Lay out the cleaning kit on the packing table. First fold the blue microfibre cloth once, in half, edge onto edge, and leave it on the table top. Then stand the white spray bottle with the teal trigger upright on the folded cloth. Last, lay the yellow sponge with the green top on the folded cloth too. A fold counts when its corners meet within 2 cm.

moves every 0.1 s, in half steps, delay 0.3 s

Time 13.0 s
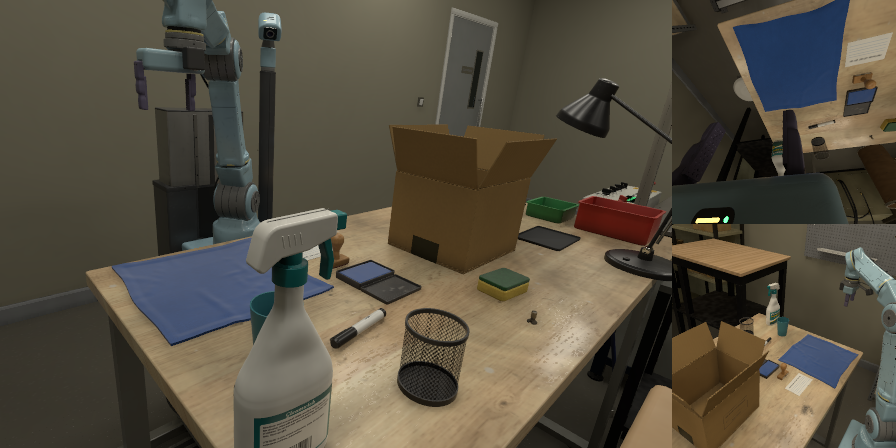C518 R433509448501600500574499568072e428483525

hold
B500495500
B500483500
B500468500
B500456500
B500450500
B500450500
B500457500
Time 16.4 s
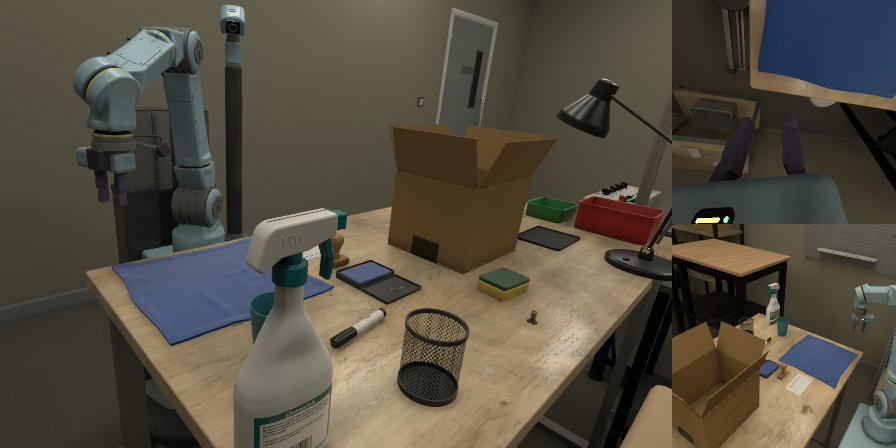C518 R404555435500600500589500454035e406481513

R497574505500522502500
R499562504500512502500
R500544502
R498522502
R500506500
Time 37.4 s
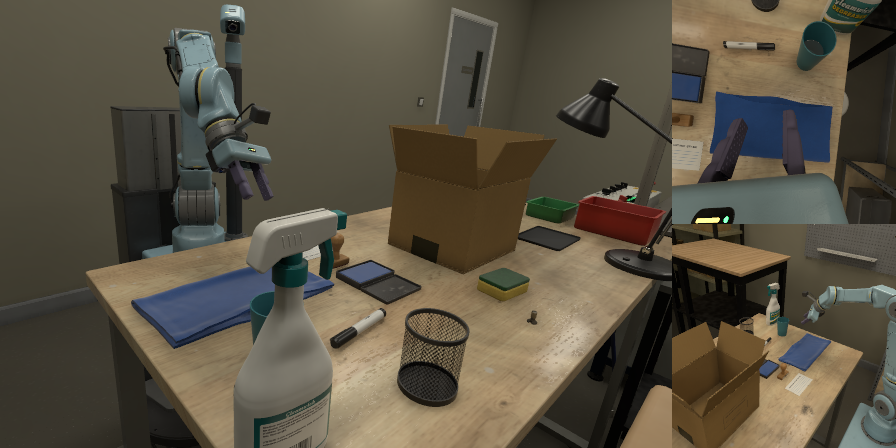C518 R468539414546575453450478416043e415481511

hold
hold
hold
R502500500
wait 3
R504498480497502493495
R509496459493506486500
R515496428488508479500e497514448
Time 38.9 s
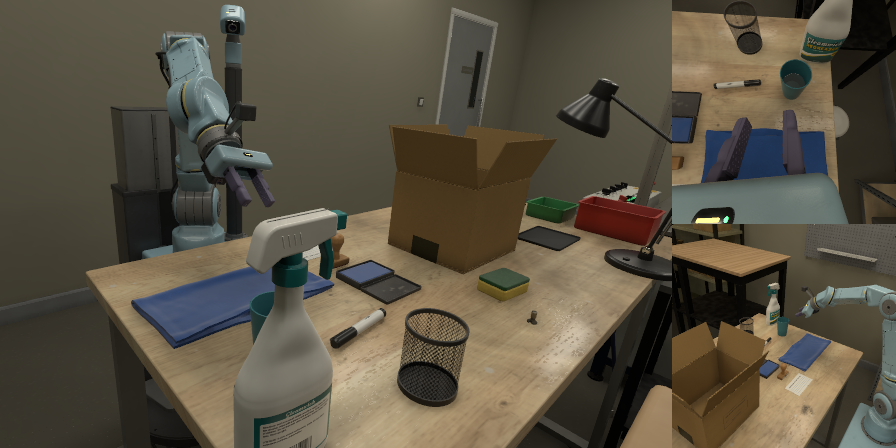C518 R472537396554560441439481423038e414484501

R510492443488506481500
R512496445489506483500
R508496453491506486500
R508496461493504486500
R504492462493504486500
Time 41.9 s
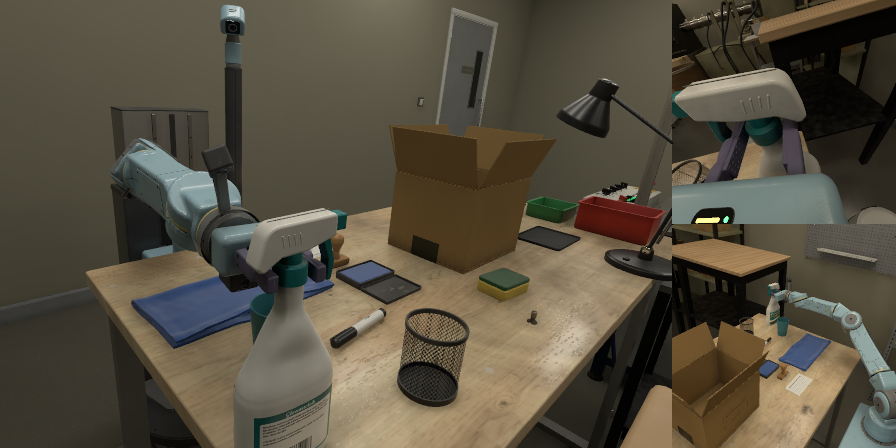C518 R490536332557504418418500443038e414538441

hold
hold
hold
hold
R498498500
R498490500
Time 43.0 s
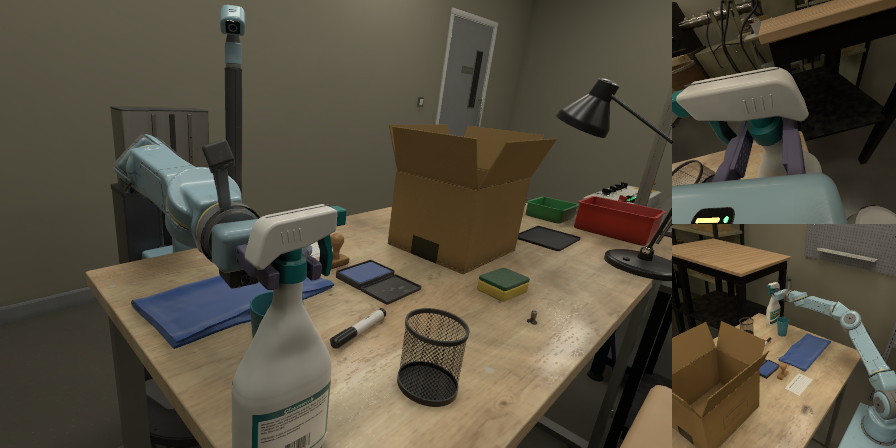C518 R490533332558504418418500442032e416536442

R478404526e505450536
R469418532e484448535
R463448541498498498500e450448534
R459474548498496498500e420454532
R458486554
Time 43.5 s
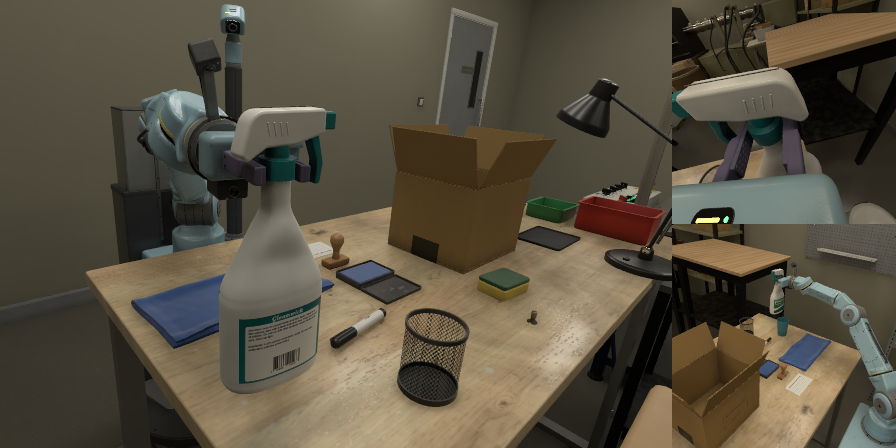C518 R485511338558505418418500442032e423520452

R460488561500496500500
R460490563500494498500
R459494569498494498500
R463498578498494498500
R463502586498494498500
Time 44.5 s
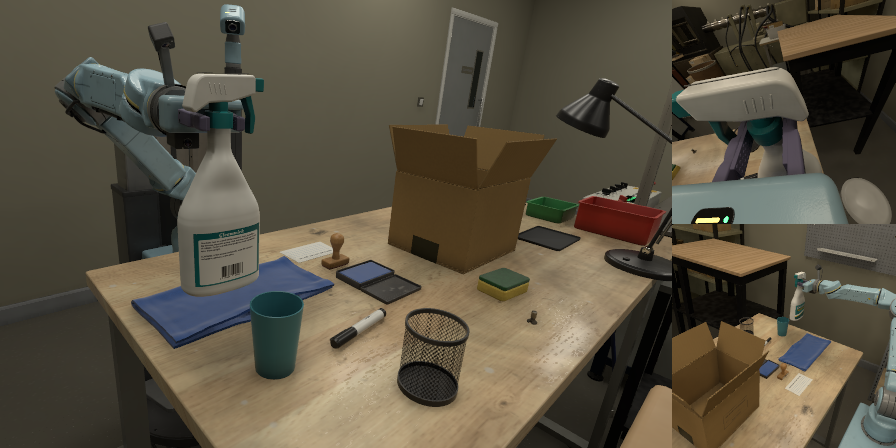C518 R464507374564504423423499436032e376507470

R464542572498496498500
R463554566
R467556556498496498500
R472556547
R481552531
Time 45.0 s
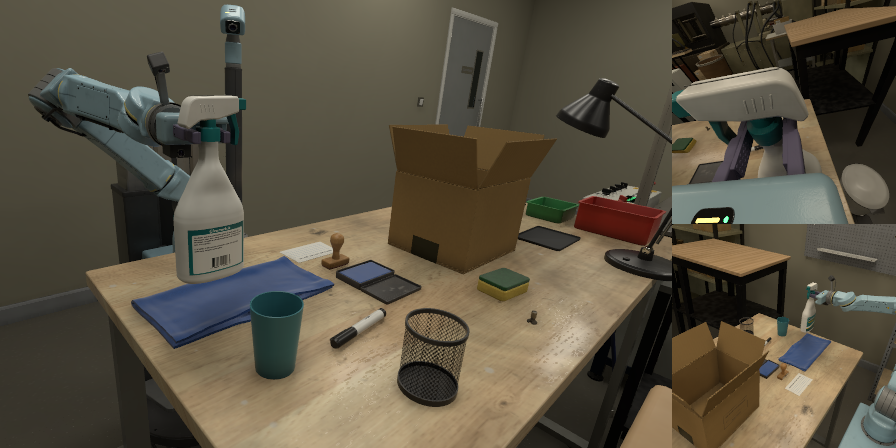C518 R454516395566505425425499434032e356510480

R492546517
R499536504
R500524500
R500512500
R500502502502500498500
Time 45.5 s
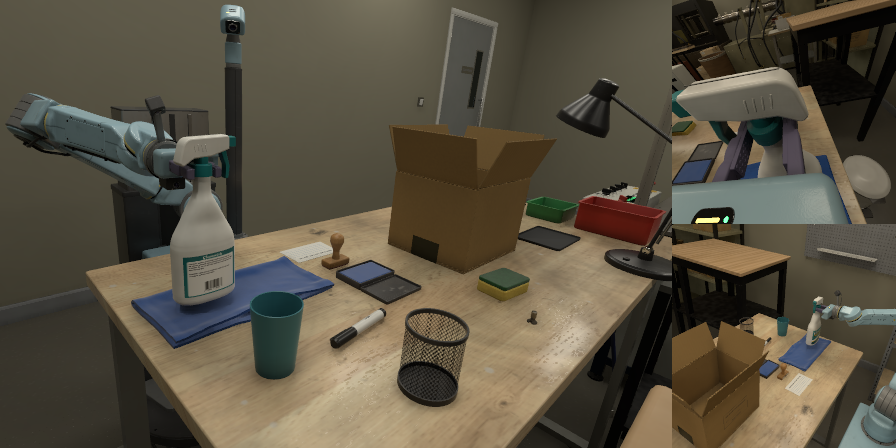C518 R449530404567504426426499433032e342524479

hold
R500496502
hold
R500500500
R500504500
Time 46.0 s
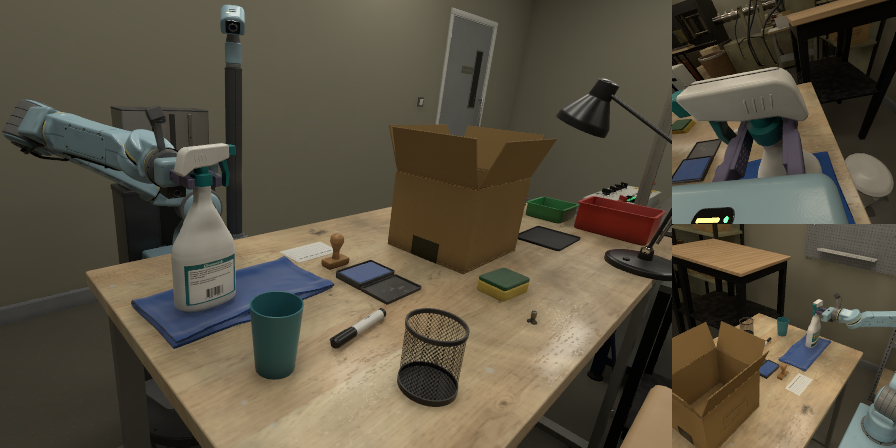C518 R449533404567504426426500433032e341527478

R500508500
R500508502
R500510502
R500498500
hold
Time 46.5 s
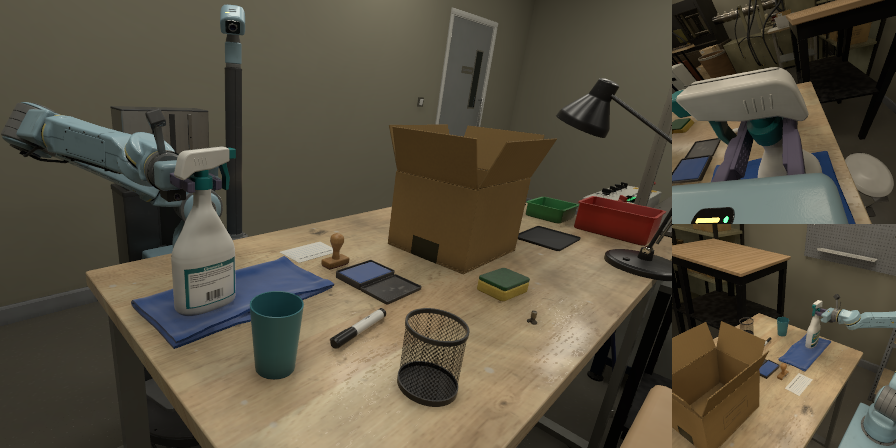C518 R449534404567504426426500433032e341528477

hold
R500498500
hold
hold
hold
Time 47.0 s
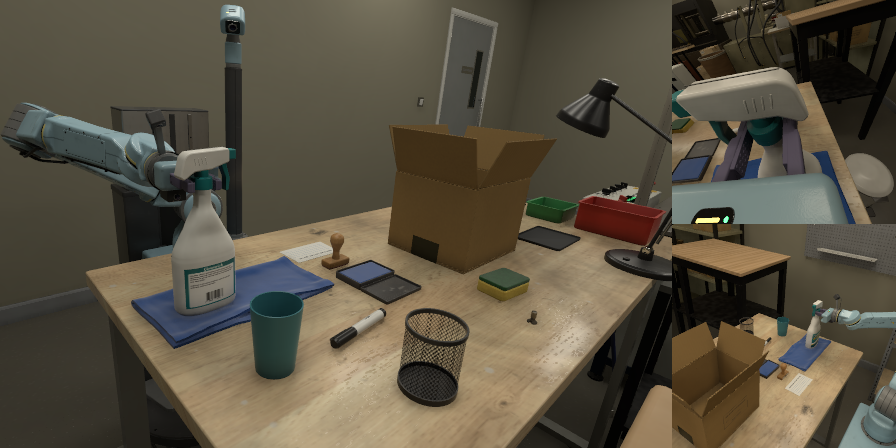C518 R449534404567504426426500433032e341528477

hold
hold
hold
R500500500500500500515
R500500500500500500506
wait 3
R498500502
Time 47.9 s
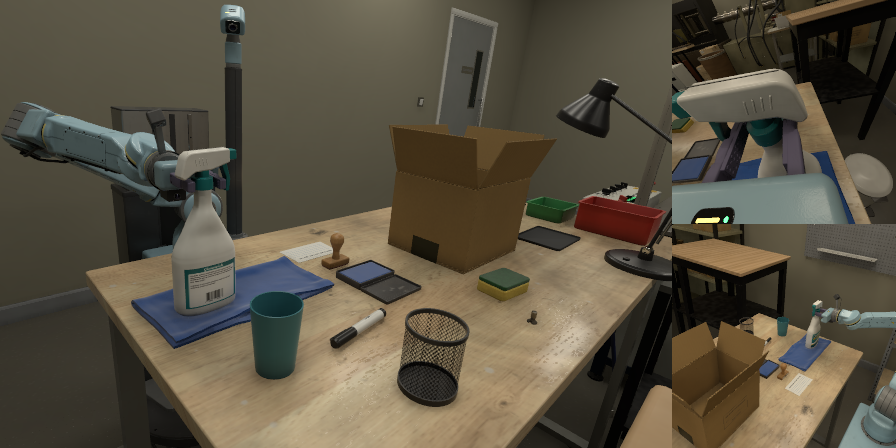C518 R449534404567504426426499433042e341528477

R493500503
R485500511
R479500522
R465498538
R454498554
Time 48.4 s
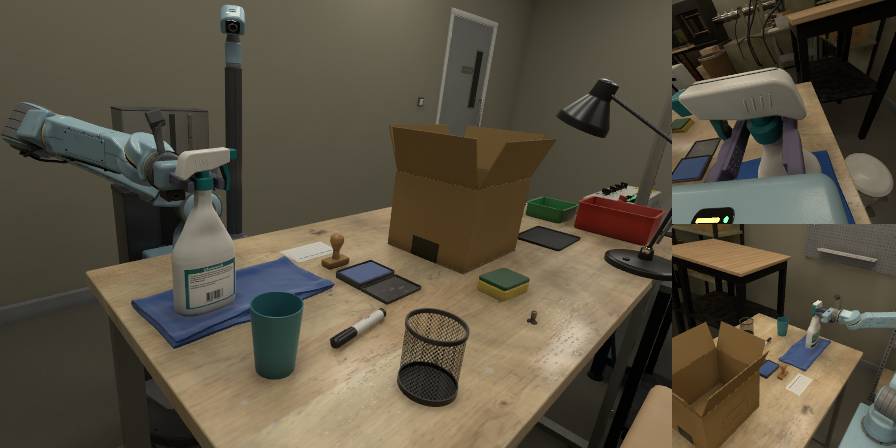C518 R449534405567504426426500433039e340528477

R474498566502498500500
R511500574503494503500
R547504578507492506500
R565506579509490508500
R581508572510488510500
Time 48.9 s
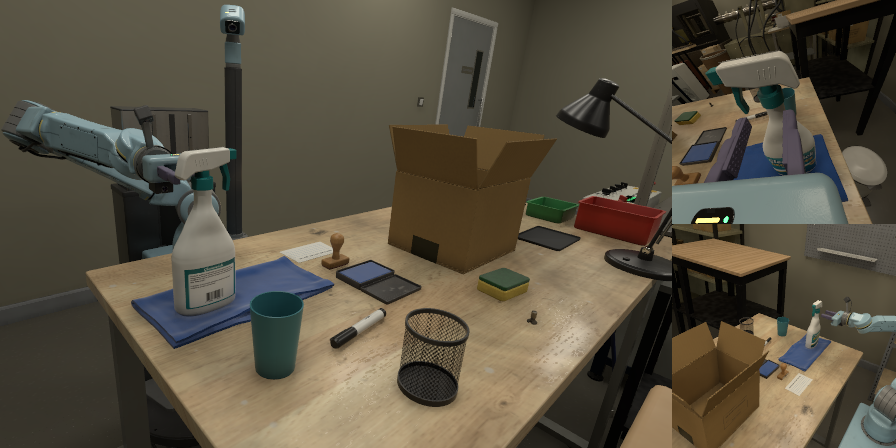C518 R440534416568504426426500432038e332527489

R589510562512486513500
R594510557511486515500
R595510555513486515500
R596514549511484515500e593432504
R598518537509482514500e596446492
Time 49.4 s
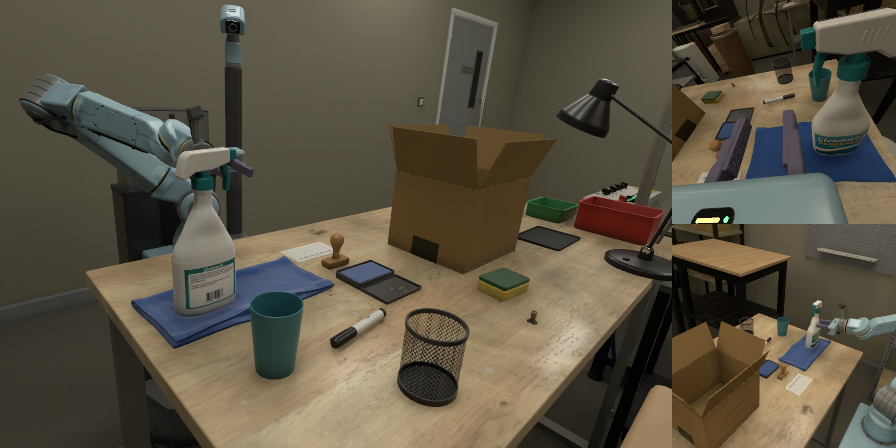C518 R458536436574516434434500425039e344512493

R597524515508482512500e595464475
R597530494506480511500e594482455
R596532484506480511500
R592532481506480511500
R592534483504480509500
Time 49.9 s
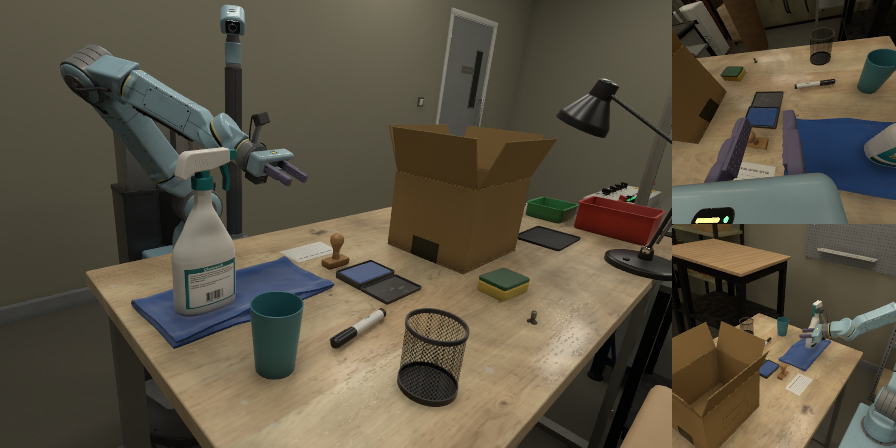C518 R484541447579532448445500416039e369496491

R594536481504480509500
R594536479504480511500
R594534481504480511500
R590534480504480509500
R590534482504480509500
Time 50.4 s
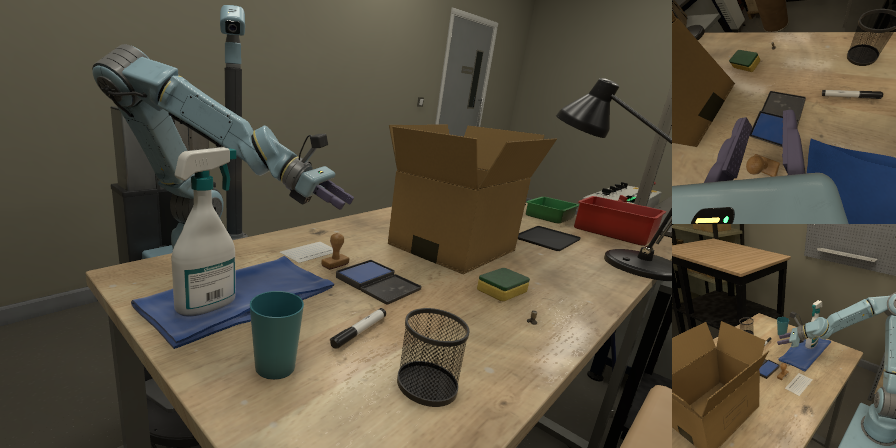C518 R510550443584542465462499407039e394497477

R587534484504480511500
R593534485502482509500e606524492
R599536488501484506500e601538485
R600540491501486506500e603546487
R601538495501488504500
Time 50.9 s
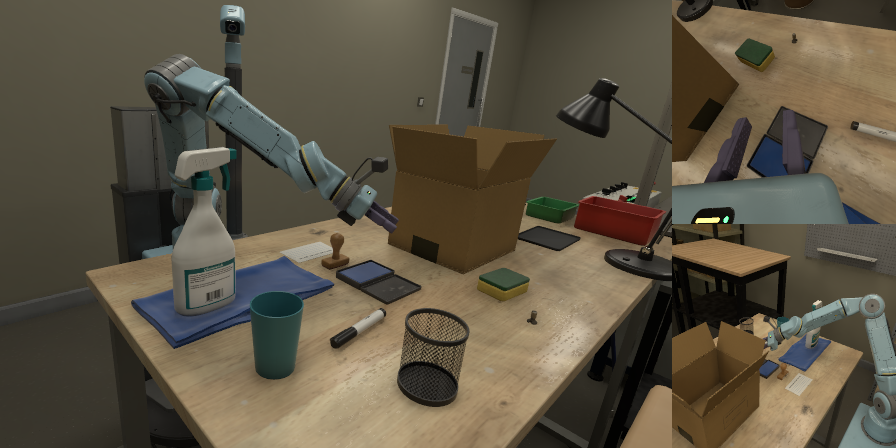C518 R535558439584551483480500402039e422499473

R601538495499488504500
R601540495499488504500
R591536497499488504500
R573530495502490502500
R542518495
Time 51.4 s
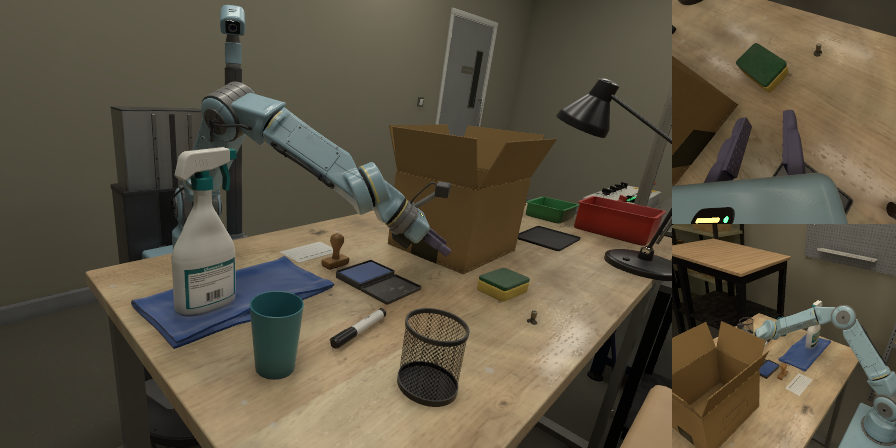C518 R562567437583555494494500400038e450512471

R517508497500498500500
hold
hold
hold
hold
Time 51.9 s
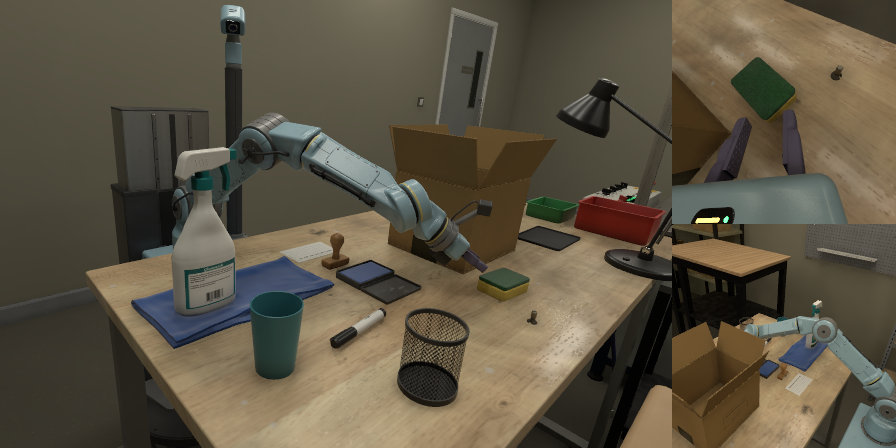C518 R579573436582557501501500400039e466524471

R498500498
hold
R498500498
hold
hold
hold
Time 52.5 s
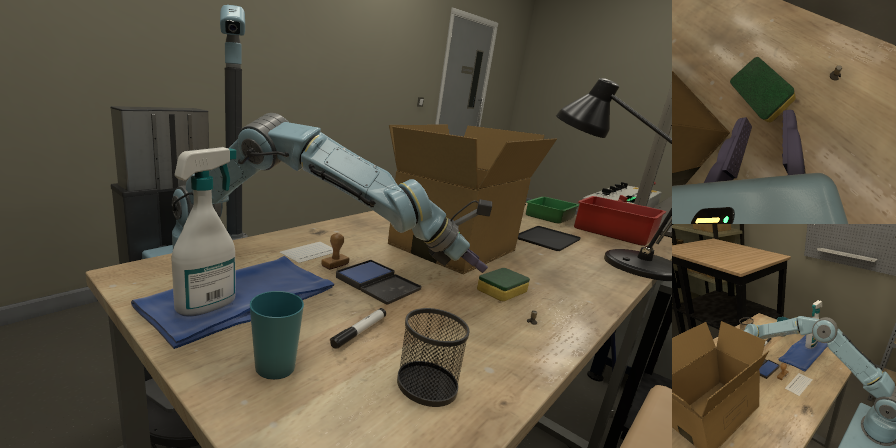C518 R578573436582557501501500400039e466524471

R502510500500500502524
R506522501
R510532500
R513536499
R515534499
R518528502
R518522500
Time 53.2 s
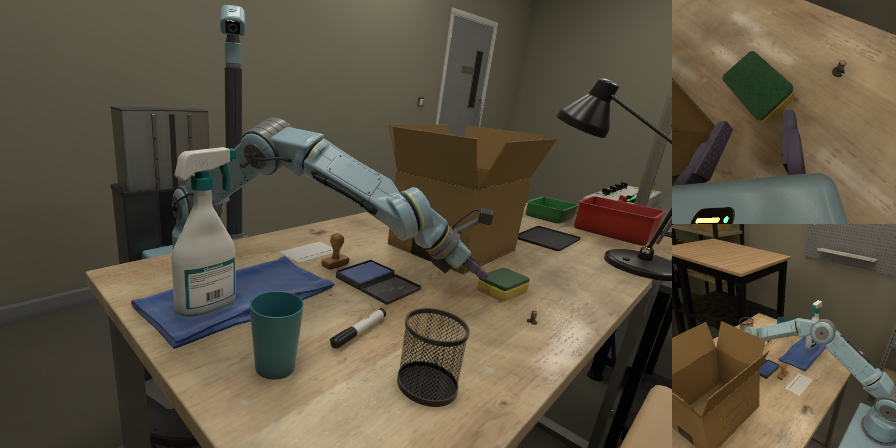C518 R580578436582557501501500400063e467526470

R518518500
R516514501
R512512501
R506506499
hold
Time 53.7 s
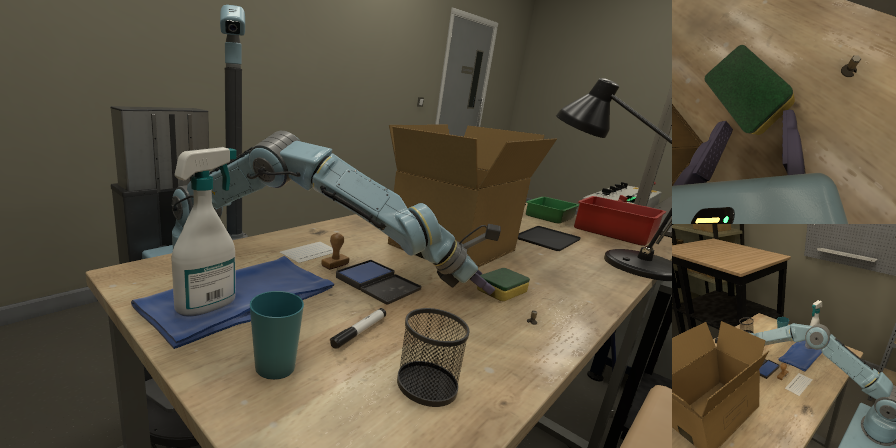C518 R585585436582557501501500400063e472533470

hold
hold
R500500500500500502460
R500500500500500502460
R502500500500500500460
R500502500500500500460
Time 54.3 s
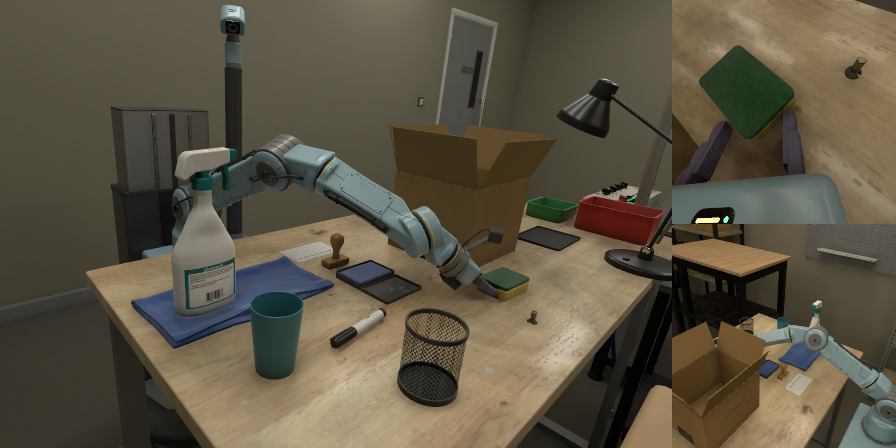C518 R586586436582557501501500400063e473535470

R500502500500500500490
R500500498500500500490
R500500500500500500490
R500500500500500500490
R500500500500500500490
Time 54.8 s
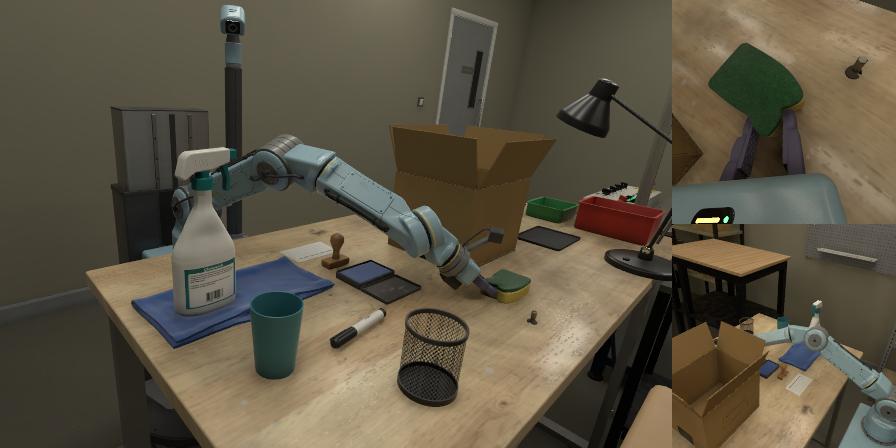C518 R586586436582558501501500400032e474535470

R500502500500500500490
R500500500500500500490
R500500500500500500490
hold
hold
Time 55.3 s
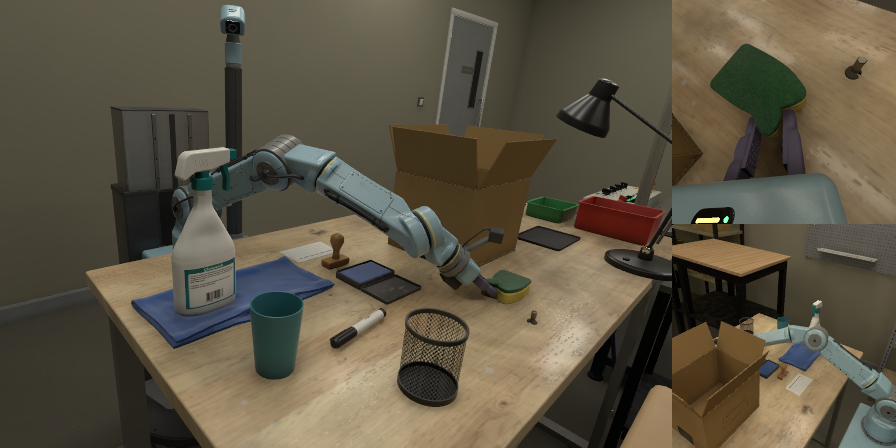C518 R586586436582558501501500400024e474535470

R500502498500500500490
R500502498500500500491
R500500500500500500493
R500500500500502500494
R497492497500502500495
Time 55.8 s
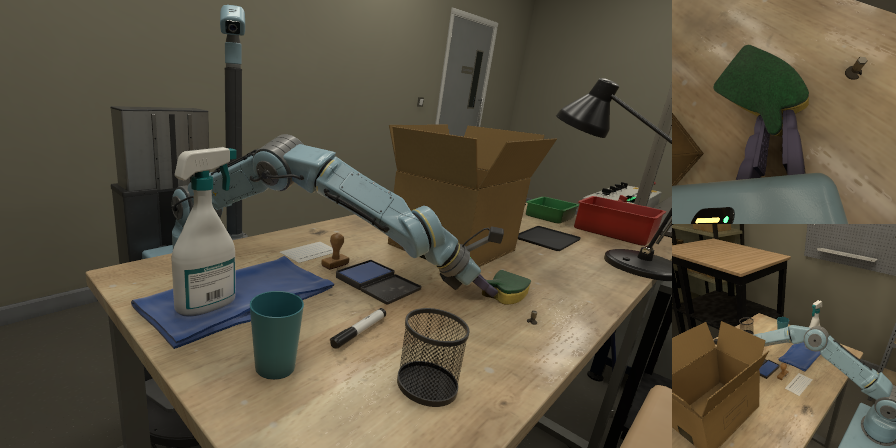C518 R586586436582558501501500400013e474535470

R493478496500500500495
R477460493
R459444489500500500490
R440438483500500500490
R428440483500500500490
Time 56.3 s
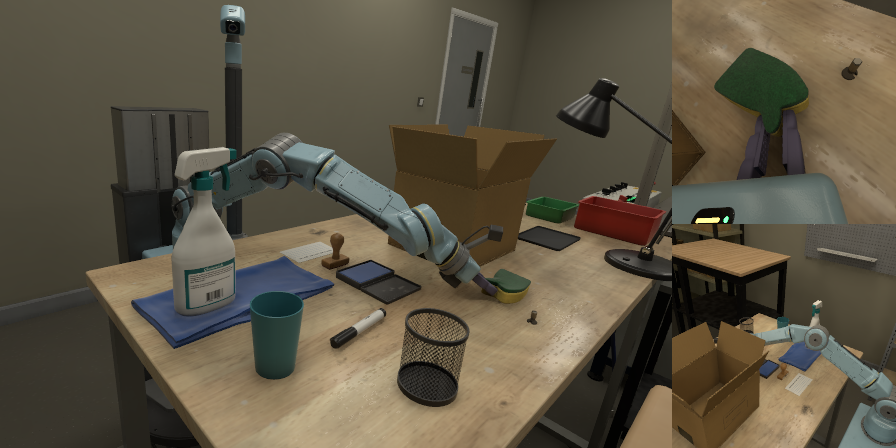C518 R585584435582557500501500400020e473533470

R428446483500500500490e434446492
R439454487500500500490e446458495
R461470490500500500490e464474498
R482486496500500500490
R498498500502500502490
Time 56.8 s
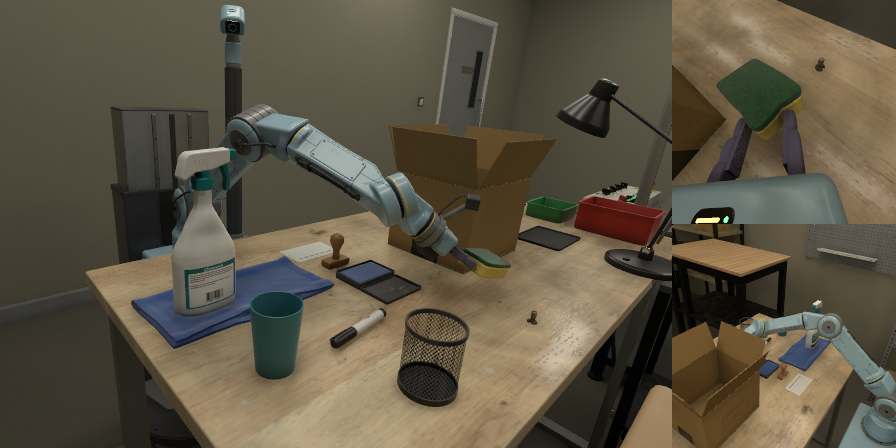C518 R569569431582557500500499400038e458519469

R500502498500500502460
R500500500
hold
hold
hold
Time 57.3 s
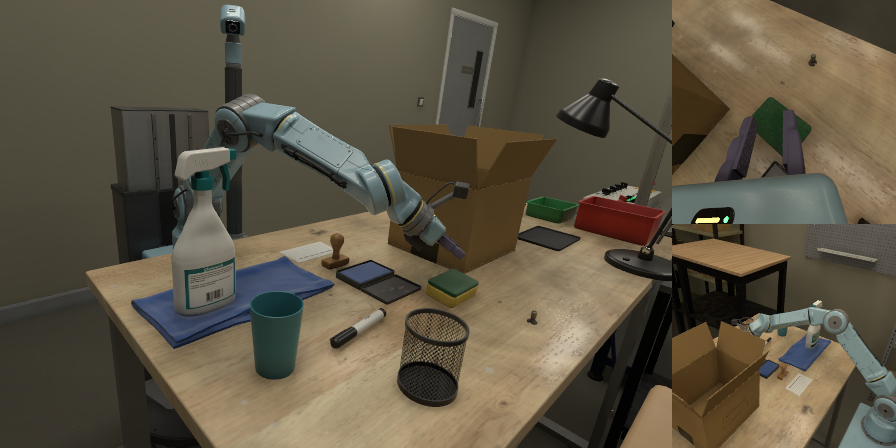C518 R564565430582558500500499400028e454515470

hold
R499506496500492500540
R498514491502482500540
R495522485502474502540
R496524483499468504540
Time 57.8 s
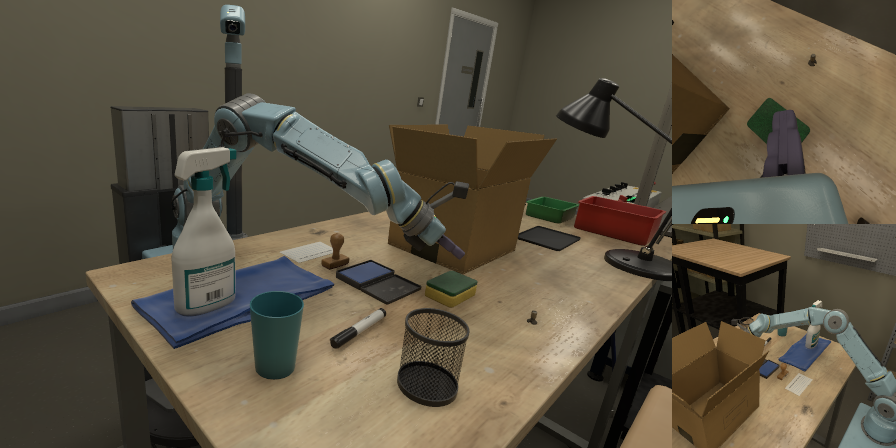C518 R564565430582558500500499400000e454515470

R494524482499464504540
R494526482500464502536
R492526482500466502500
R494526482500468502500
R495520485500472502500
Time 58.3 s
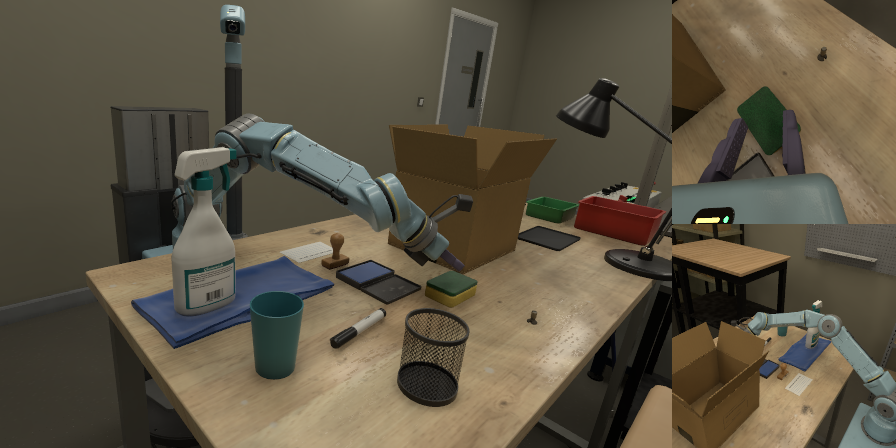C518 R563570427578560520525500403050e456527461

R496518489502478502500
R497510495500488502500
hold
R500496502500500500500
hold
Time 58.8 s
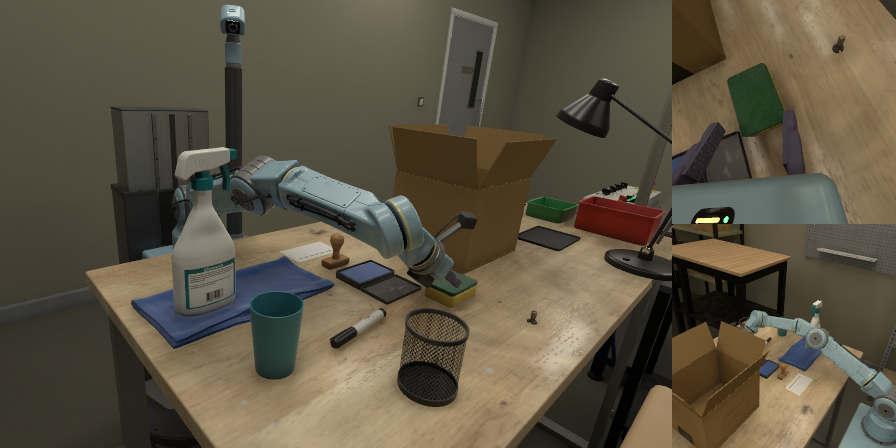C518 R561576422568561541551500414072e466547456

R502502500
R503512503
R507522506
R511528506
R515528507
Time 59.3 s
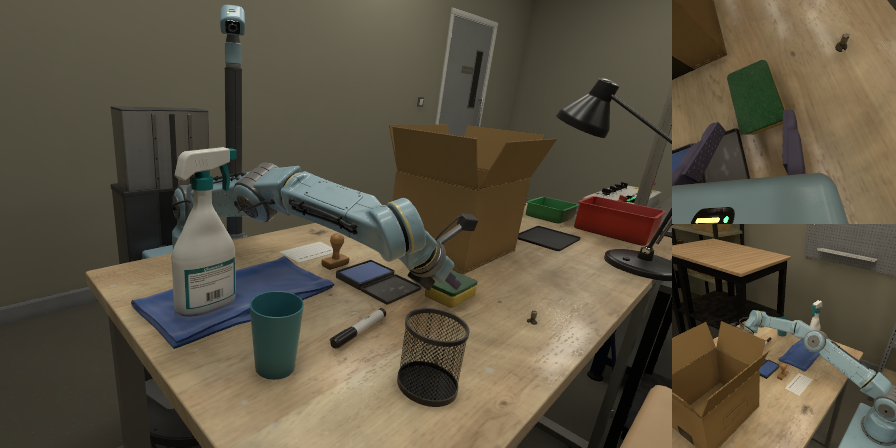C518 R561576422567561541552500415072e467548456

R518526510
R518520512
R514516509
R511512506
R505508503
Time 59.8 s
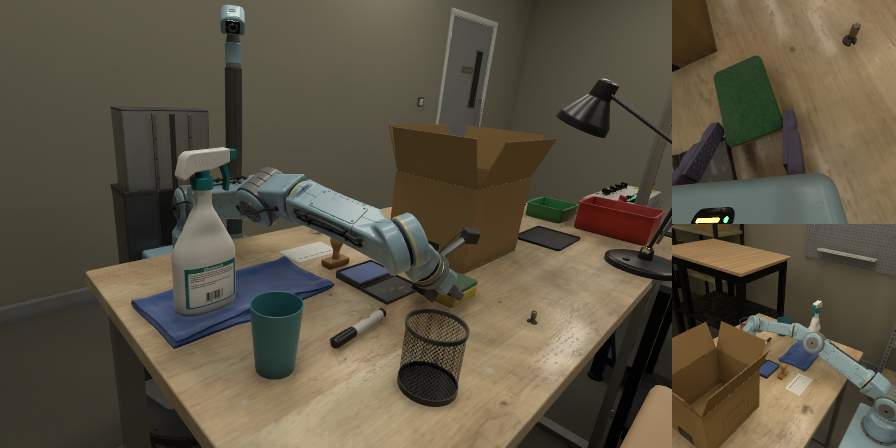C518 R564583424567561541552500415072e468551456

hold
hold
hold
R500500500500500502472
hold
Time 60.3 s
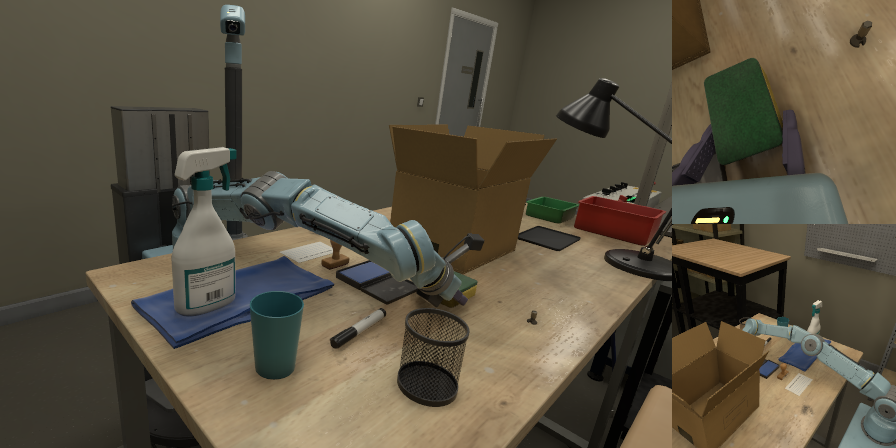C518 R566586425567561541552500415072e470553457

hold
R500500500
hold
R500500500500500500496
R500498500
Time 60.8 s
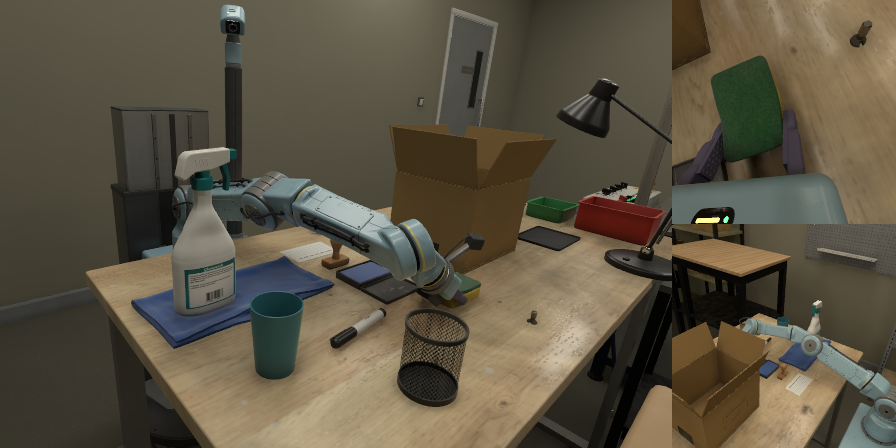C518 R566586426567562541552500415055e470553457

R500488500500500500490
R498474500500502500490
R491460506500508498506
R483454513500514500500
R476448517500520500500
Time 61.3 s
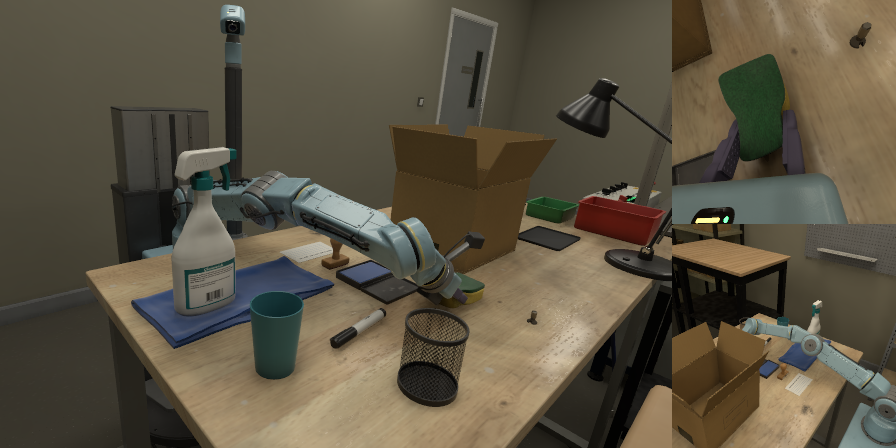C518 R566584426567562541552500415039e470552458

R473448523500526500497
R466446527500530500500e431394526
R452454524500532500500
R436464521500534500500
R423472516500536500500
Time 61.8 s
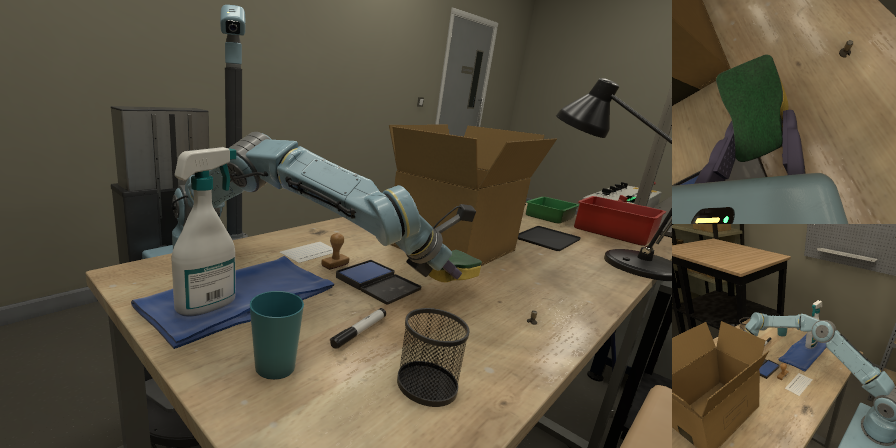C518 R562572429573562531539500408044e458530460

R419480515500536500500
R415482513500538500500
R413482514502538500500
R413482514502536500500
R412484510500534502500
